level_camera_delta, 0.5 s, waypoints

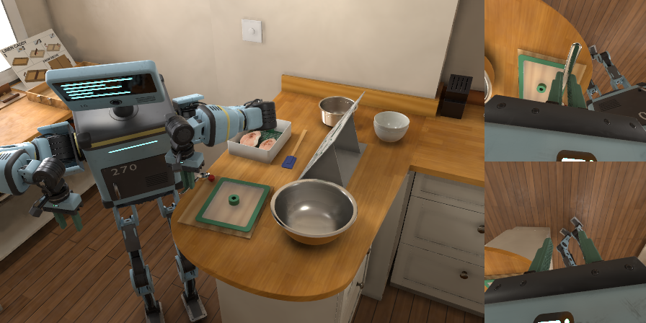R -591 913 950, 0 100 0, -97 0 23, 46. L -222 859 1063, 1 100 0, -94 0 33, 10. Base. Camera 1107, -3 59 81, 100 6 0

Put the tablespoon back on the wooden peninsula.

R500500500 L575575439517434500490 B500500500
